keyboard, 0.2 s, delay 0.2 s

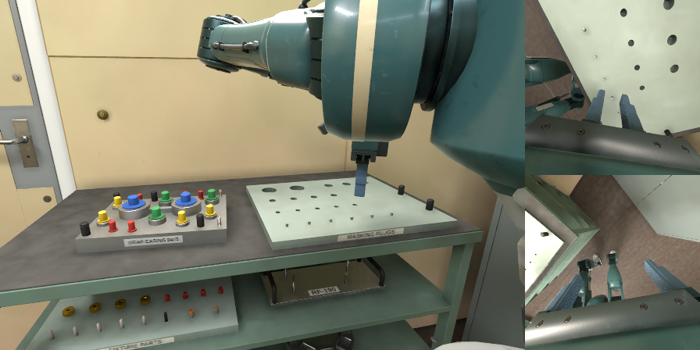R 583 44 437, 0 100 0, 94 0 -35, 110. L 214 206 577, -1 100 -1, 36 1 93, 28. Base. Camera 292, 0 29 96, 100 1 0

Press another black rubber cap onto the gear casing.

L> d48 w8
